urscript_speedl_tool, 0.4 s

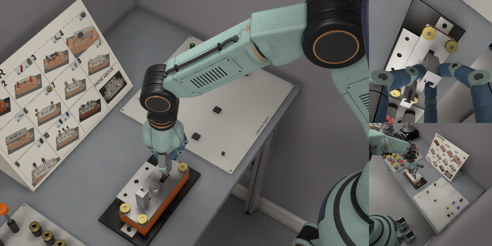R -44 1014 627, 1 100 0, 83 -1 -55, 21, tips 0 -17 146, 17 10 146, -16 10 146. Base. Camera 1153, 0 81 58, 100 0 0

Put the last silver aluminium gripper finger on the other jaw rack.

speedl(in_tool([0.000, -0.003, 0.018, -0.05, 0.00, 0.03]), a=5)
rq_move(244)
set_thumb([0.000, 0.000, 0.000])
set_index([0.000, 0.000, 0.000])
set_middle([0.000, 0.000, 0.000])
set_base([0.000, 0.000, 0.000])
